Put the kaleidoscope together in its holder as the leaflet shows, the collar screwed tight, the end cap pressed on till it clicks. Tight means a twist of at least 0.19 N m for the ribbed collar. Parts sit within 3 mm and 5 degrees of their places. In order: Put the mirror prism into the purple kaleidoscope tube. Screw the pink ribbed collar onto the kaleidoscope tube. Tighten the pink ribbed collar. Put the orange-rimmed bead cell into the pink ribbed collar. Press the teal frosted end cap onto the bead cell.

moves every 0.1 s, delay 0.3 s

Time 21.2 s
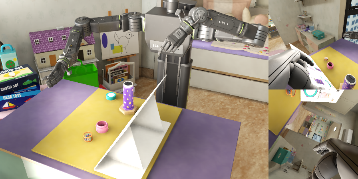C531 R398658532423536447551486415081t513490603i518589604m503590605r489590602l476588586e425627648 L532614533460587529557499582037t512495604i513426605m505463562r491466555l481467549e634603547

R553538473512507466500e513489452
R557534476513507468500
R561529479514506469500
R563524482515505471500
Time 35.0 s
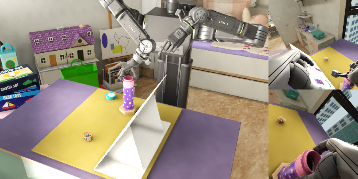C531 R492665554500600500400500491051t513507604i520571606m505570605r491536547l482535542e471577598 L532614533459587529557499582037t512495604i513426605m505463562r491466555l481467549e634603547

R500496499500488500500t500499500i500503500m500502500e505491506
R500497499500475500500t500498500i500503500m500503500
R500499500500458500500t500494500i500506500m500506500r500498502l500499503e477497517
R499499501500445500500t500495500i500504500r500497503
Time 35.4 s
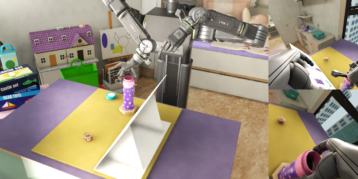C531 R492664554500600500401500489056t513505604i520574606m505572605r491536547l482535542e474574599 L532615533459587529557499582037t512495604i513426605m505463562r491466555l481467549e634603547

R500499502500437500500r500500504l501498505e451508530
R500500502500433499500r500500503l500499502e433527535
R501500502499431499500r500500502e422546540
R499500501499431499500r500500502l500500501e424554545
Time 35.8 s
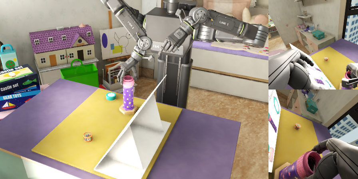C531 R492664553500600500414500449066t513500604i520579606m505578606r491534549l481534545e469573603 L532614533459587529557499582037t512495604i513426605m505463562r491466555l481467549e634603547

R498499501498431500500r500500502e437550547
R497499501498432500500e453544543
R498499502499434499500r500500502l501500501
R499499501499437499500l501500501
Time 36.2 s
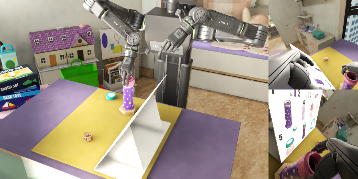C531 R492664553500600502472502404067t513500604i520579606m505578605r491534552l481533547e447583614 L532614533459587529557499582037t512495604i513426605m505463562r491466555l481467549e634603547

R499498499498439498500l500500501
R500498498498441498500r500500501l500500502
R500498498499440498500
R500498499499437498500e498538479
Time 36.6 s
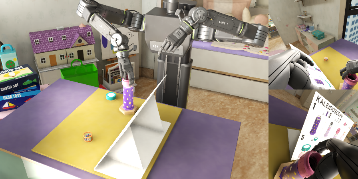C531 R492664554499600502542503409067t513500604i520579606m505578605r491534554l482533549e435594626 L532614534459587529557499582037t512495604i513426605m505463562r491466555l481467549e634603547

R501498500500433497500
R502498501500431497500
R503499502500435497500e518521458
R502499502500444498500
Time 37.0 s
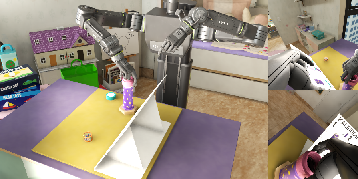C531 R491664553498600501589502454067t513500604i520579606m505578605r491534555l482533550e433603624 L531614533459587529557499582037t512495604i513426605m505463562r491466555l481467549e634603547

R502499502501458499500e519502469
R502499501501474500500
R501499501
hold
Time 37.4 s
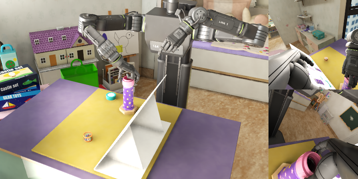C531 R492664553500600500598500520067t513500604i520579606m505578605r491534555l482533550e437611613 L532614533459587529557499582037t512495604i513426605m505463562r491466555l481467549e634602547

R500499501500499500500t500505500i500496500m500495500
hold
Rt500505500i500496500m500495500
Rt500505500i500496500m500495500
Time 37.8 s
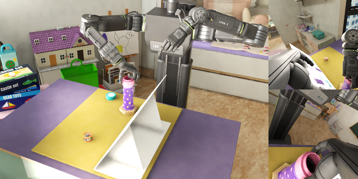C531 R492664553500600500593500536065t513500604i520578606m505577605r491534555l482533550e440611608 L532614533459587529557499582037t512495604i513426605m505463562r491466555l481467549e634602547

Rt500505500i500496500m500495500
Rt499500500i500496500m500495500
R500500502500506500500i500496500m500500499
R500500501500518500500i500496500m500501500
R500500501500534500500t500501500i499500500m500499500e487493522
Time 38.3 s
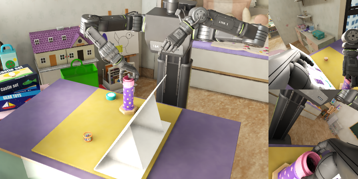C531 R492664553500600500593500536054t513505604i520572606m505571606r491534555l482533550e440611608 L532614533459587529557499582037t512495604i513426605m505463562r491466555l481467549e634602547

R499500501500551500500t501509500i499497499m500495499l500500499
R499500502500563500500t502518499i499494499m500491498r500500498l500500498
R499500502499571500500t503524498i499489499m500489498l501500498e487472540
R500499502499571500500t503522498r500500498l501500498
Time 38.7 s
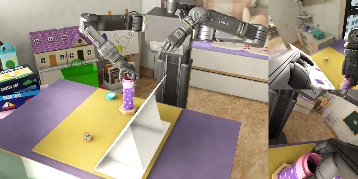C531 R492664553499600501599500515055t512503604i520570606m505571605r491534555l482533550e438610611 L532614533459587529557499582037t512495604i513426605m505463562r491466555l481467549e634602547

R501499501498566499500t503523497i499487499m500488498r500500498l501501498
R502499502499559498500r500500498
R502499503499556498500r500500498l500500498e511469504
R502499503499556499500e503495497
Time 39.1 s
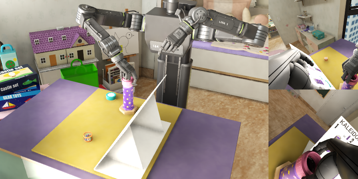C531 R491664553498600501583502444051t512507605i520570605m505570605r492534553l482533548e433602623 L532614534459587529557499582037t512495604i513426605m505463562r491466555l481467549e634603547

R501499502499560500500r500500498l500500498
R500499500498565500500
R500499500498570501500e523494461
R501499500498574501500r500501498l500501498e538481451
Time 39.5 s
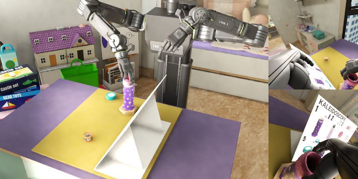C531 R492664554500600503535502406051t512506604i521570605m505570605r492534551l482533546e436591626 L532614533459587529557499582037t512495604i513426605m505463562r491466555l481467549e634602547

R502499500499575502500e559463447
R501499500499575502500e577450450
R500499501500573503500e586450457
R500499501500565503500t503522497r500501499e573466466
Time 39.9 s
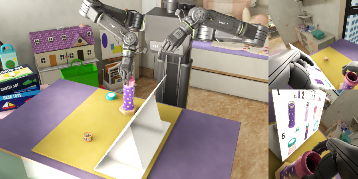C531 R492664554502600501452502412051t512506604i521570605m505570605r492535548l482535543e445588613 L531615533460587529557499582037t512495604i513426605m505463562r491466555l481467549e634602547

R500499501500553502500e556481475
R500499501500534501500e537490485
R499499501500518501500t502516499i499491500m500492499
Rt500505500i500497500m500498500
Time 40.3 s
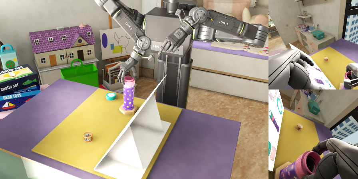C531 R492664553501600500408501460051t512506604i521570605m505569605r492535548l482535543e464576603 L532614533459587529557499582037t512495604i513426605m505463562r491466555l481467549e634603547

R500499502500500500500t500499500i500501500m500501500
R500499502500487500500t500499500i500501500m500501500e498496505
R500499501500472500500t500499500i500502500m500502500
R499499501500453500500t500498500i500502500m500502500
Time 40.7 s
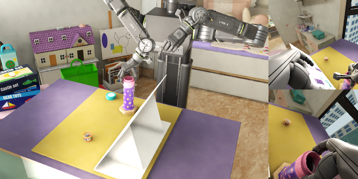C531 R492664553500600500402500481053t512505604i521570605m505570605r492536547l482535543e473574600 L532614533459587529557499582037t512495604i513426605m505463562r491466555l481467549e634603547

R499500502500439500500t500494500i500507500m500507500r500500501l500500501e451508528
R500500502500430499500t500495500i499506500r500498503l500499503e426530536
R500500502500426499500t500498500r500498505e412553543
R499500502499425499500m500502500r500500504l500499504e417561549
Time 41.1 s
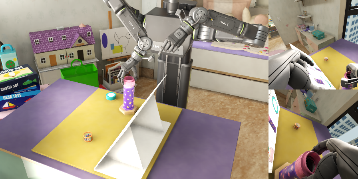C531 R492664553500600500413500451057t512503604i521573605m505573605r492536547l482535543e471572603 L532614533459587529557499582037t512495604i513426605m505463562r491466555l481467549e634603547

R497499501498426500500r500500502e432558550
R497499502498429500500r500500502l500500502
R498499501498431499500l500500501
R499499500498435499500r500500502l500500501e480527520
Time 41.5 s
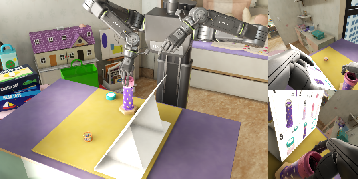C531 R492665553501600502474503403066t512500604i520579605m505578605r492534552l482533547e447583614 L531615533459587529557499582037t512495604i513426605m505463562r491466555l481467549e634603547

R500498498498438498500r500500502e482540509
R500497498498438498500l501499502
R500498499499434498500
R501498500500429497500
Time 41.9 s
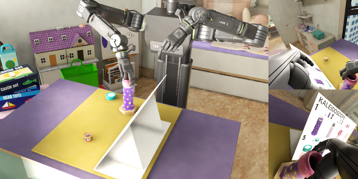C531 R492665554498600502554503416066t512500604i520579605m505579605r492534554l481533549e434597626 L532614534459587529557499582037t512495604i513426605m505463562r491466555l481467549e634603547

R502498501500426497500e512531461
R503498501500428497500e520518455
R503498501500437497500e523508457
R503498501501452498500e522498465
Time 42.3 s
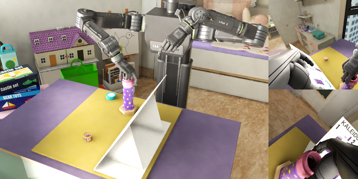C531 R491665553497600501596503473066t512500604i520579605m505579605r492534555l482532550e433610620 L531614533459587529557499582037t512495604i513426605m505463562r491466555l481467549e634603547

R503499502501470499500
hold
hold
hold
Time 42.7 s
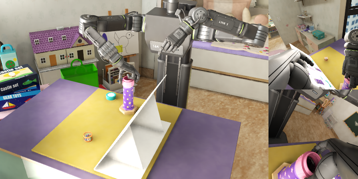C531 R492664553500600500596500528066t512500604i520579605m505579605r492534555l482532550e438612611 L532615533459587529557499582037t512495604i513426605m505463562r491466555l481467549e634602547

hold
R499499500
R498499500t500503500i500497500m500497500
Rt500505500i500495500m500495500
R499500501m500495500
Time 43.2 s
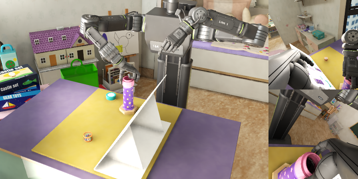C531 R492664553500600500593500536066t512500604i520579605m505579605r492534555l482532550e440611608 L532614533459587529557499582037t512495605i513426605m505463562r491466555l481467549e634602547

Rt500505500i500495500m500495500
Rt500505500i500495500m500495500
Ri500495500m500495500
R500499501500502500500i500499500m500499500
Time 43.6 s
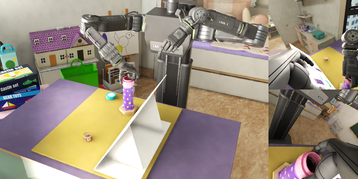C531 R492664553500600500593500536057t512504604i520574605m505574605r492534555l482532550e440611608 L532614533459587529557499582037t512495604i513426605m505463562r491466555l481467549e634602547

R500500501500513500500t501512500i500495500m500496499r500500499l500501499e495497508
R500500501500527500500t501520498i499492499m500492498r500500497l500500498
R499500501500545500500t502522497i499489499m500490498l501500498e483490530
R499500502500559500500t502523497i499488499m500489498l501500498
R499499502499569500500m499489498r500500498l501500498e484475542
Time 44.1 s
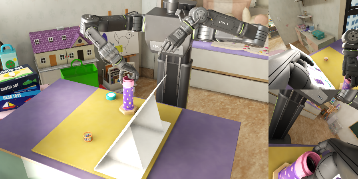C531 R492664553500600500594500533054t512506604i520572605m505572605r492534555l482533550e440611608 L532614533459587529557499582037t512495604i513426605m505463562r491466555l481467549e634602547

R500499502499572500500r500500498l500500498
R500499501499567499500t503522497r500500498l500500498e503453527
R501499502498560498500
R501499503499555498500r500500498l500500498e515457507
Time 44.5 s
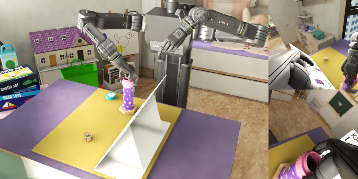C531 R491665553498600501598502478051t511508604i521571605m505571605r492534552l483533547e434606619 L532614533459587529557499582037t512495604i513426605m505463562r491466555l481467549e634602547

R501500504499555499500e507483501
R501499502499557499500e499506494
R500499500498562500500t503522497i498488499r499501498l500501499
R499499499498568500500
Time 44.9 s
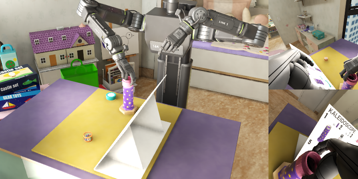C531 R491665553499600501561501420051t512508604i521571605m505571605r492534550l483533545e436591626 L532614533459587529557499582037t512495604i513426605m505463562r491466555l481467549e634603547

R500500499498572501500e529490455
R501500500499575501500e549472447
R502500500499575502500e570454446
R501500501500576502500e586447452
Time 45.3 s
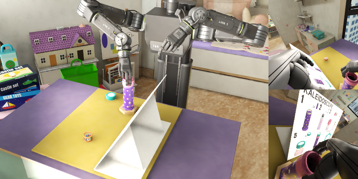C531 R491665554501600502501502400051t512508604i520571605m504571605r492535548l482534544e437592622 L531614533459587529557499582037t512495604i513426605m505463562r491466555l481467549e634602547

R500499501500570502500e582457461
R500499501500560502500e565475471
R501499501500543502500e546487480
R500499502500525501500t503521497r500501499e530492489
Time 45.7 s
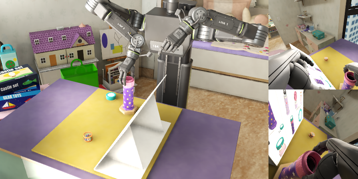C531 R492665553502600501428502430051t512508604i520571605m504571605r491535548l482534544e455581607 L532614533459587529557499582037t512495604i513426605m505463562r491466555l481467549e634602547

R500499502500512501500t502510500i499494500m501495500r500501500
Rt500499500i500501500m500501500r500499500
R500499502500494500500r500499500
R500500501501480500500t500499500i500502500m500502500
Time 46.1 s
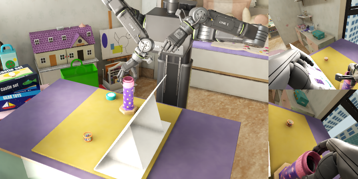C531 R492665553500600500403500477051t512507604i520571605m504570605r491535548l482534544e472574600 L532615533459587529557499582037t512495605i513426605m505463562r491466555l481467549e634603547

R499500501501462500500t500499500i500502500m500502500e475500515
R499499501500445500500t500497500i500503500m500503500e457506524
R500499502500434500500t500494500i500505500m500506500r500500503l500499503e434523533
R500499503500428499500t500496500e417544541
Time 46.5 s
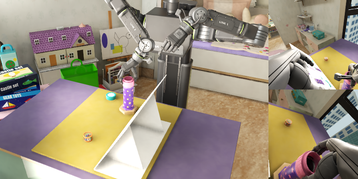C531 R492665553500600500403500475055t512505604i520573605m504572605r491534548l482534544e473573601 L532614533459587529557499582037t512495604i513426605m505463562r491466555l481467549e634602547

R499500502499426499500t501497500m501503500r500500506e416556548
R498499501499425499500l500500503e426557551
R497499501498427500500r500500504e445549548
R498499502498430500500l500500502e462539539
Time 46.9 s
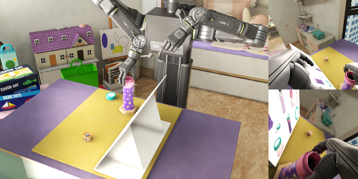C531 R492665553500600502446502416066t512500605i520578605m505578605r492534550l482533546e449582613 L532614533459587529557499582037t512495604i513426605m505463562r491466555l481467549e634603547

R498499501498433499500
R499498499498435498500l501500501e482535514
R500498498498436498500l501500501
R500498498498434497500
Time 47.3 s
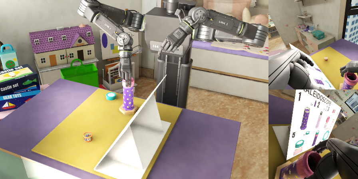C531 R491665554499600503522503402067t513499605i520578605m505579605r492534555l482533549e435595625 L531614533459587529557499582037t512495604i513426605m505463562r491466555l481467549e634603547

R501499499499430497500
R501498500500427497500
R503498501500426497500
R503498501500433497500e522514456
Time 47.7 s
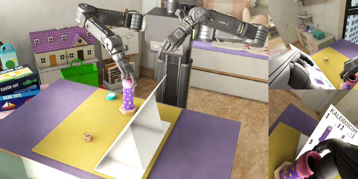C531 R491665553497600501574503433067t513499605i520579605m505579605r492534555l482533550e432604626 L532614533459587529557499582037t512495604i513426605m505463562r491466555l481467549e634602547

R503499501501445498500e524497461
R502499501501463499500
hold
hold
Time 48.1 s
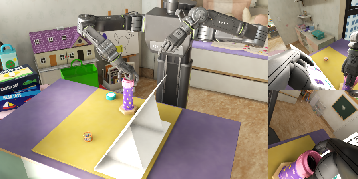C531 R491665553499600500599501512067t513499605i520579605m505579605r492534555l482533550e437613612 L531615533459587529557499582037t512495605i513426605m505463562r491466555l481467549e634603547

hold
hold
R500499501500500500500
hold
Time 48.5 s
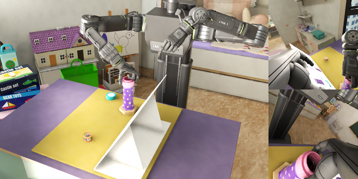C531 R491665553500600500593500536067t513499605i520579605m505579605r492534555l482533550e440611608 L532614533459587529557499582037t512495604i513426605m505463562r491466555l481467549e634602547

R501500502
R501500502t500505500i500494500m500495500
hold
Ri500494500m500495500
Rt500504500i500494500m500495500
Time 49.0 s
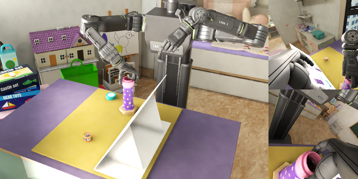C531 R491665553500600500593500536067t513500605i520578605m505578605r492534555l482533550e440611608 L532614533459587529557499582037t512495604i513426605m505463562r491466555l481467549e634603547

Rt500505500i500494500m500495500
Rt500501500i500499500m500495500
R500499501500506500500t500503500i500499500m500499500
R500500501500517500500t500512500i499495500m500496500r500500499l500500499e493497511
R500500501500534500500t501521499i499490500m500492499r500500497l500500498
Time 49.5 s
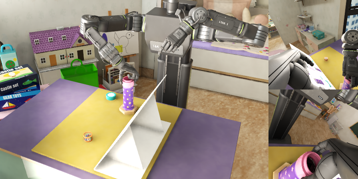C531 R492665553500600500593500536054t513505605i520571605m505571605r492534555l482533550e440611608 L532614533459587529557499582037t512495604i513426605m505463562r491466555l481467549e634603547

R500500502499551500500t502523498i499489499m500490498e482487534
R500500502499564500500t502522497i499488499m499488498l501500498
R499500502499571500500r500500498l501501498
R500500501499571499500i499488499r500500498e496461532
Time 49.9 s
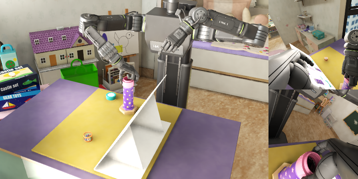C531 R492665553499600501599501515052t512506605i520570605m506571605r492534553l482533548e438611611 L532614533459587529557499582037t512495604i513426605m505463562r491466555l481467549e634602547

R500499501499565499500m500489498r500500498l500500498
R501499502499559498500e514450511
R501500503499556499500r500500498l500500498e510471504
R501500503499558499500e502496498
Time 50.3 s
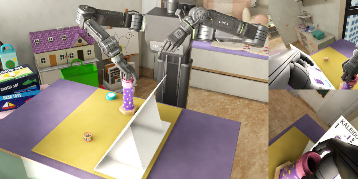C531 R491665553498600501583502444051t512507605i520570605m505571605r492534551l483534546e433603623 L532614534459587529557499582037t512495604i513426605m505463562r491466555l481467549e634603547

R501500502499562500500
R500499500498567500500t503521498r500501498l500501499
R500499499498572500500e523495459
R501499500498574500500e538482450
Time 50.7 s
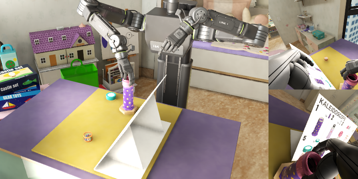C531 R492665554500600502526502403051t512507604i521570605m505571605r492534549l482534544e436593625 L532614533459587529557499582037t512495604i513426605m505463562r491466555l481467549e634603547

R502500500499575501500e558464446
R501500501500575502500e577451449
R500499502500573502500e584451457
R500499502500564502500e573465467
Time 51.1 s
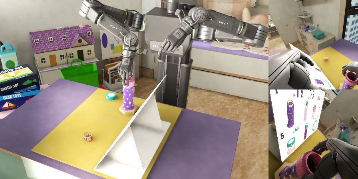C531 R492665553502600501460501409051t513507605i521570605m505571605r492535548l482534543e441592616 L531614533460587529557499582037t512495604i513426605m505463562r491466555l481467549e634602547

R500499502500551502500e558477477
R500499502501532501500
R500499502501517501500t502514499i499492499m500493499r500501500
Rt500503500i500498500m500498500r500501500
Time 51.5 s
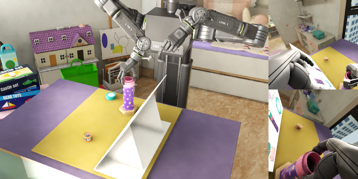C531 R492665553501600499406500467051t513507605i521570605m505570605r492535548l482534543e468576601 L532614533459587529557499582037t512495604i513426605m505463562r491466555l481467549e634602547

R500500502500499500500t500499500i500501500m500501500r500499500
R500500502500486500500t500499500i500502500m500502500r500499500
R500500501500470500500t500499500i500502500m500502500e487495512
R500500501500451500500t500498500i500502500m500503500
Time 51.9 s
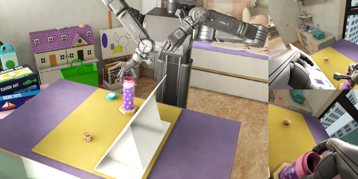C531 R492665553500600500402500481054t512505605i521571605m505571605r492535548l482534543e473575599 L532614533459587529557499582037t512495604i513426605m505463562r491466555l481467549e634602547

R500499501500437500500t500495500i500507500m500506500r500500501l500500501e450509530
R500499502500429499500t500496500r500498502l500499503e425532539
R499499502500426499500i499504500r500499505e414551546
R498499502499426499500l500499505e421558550
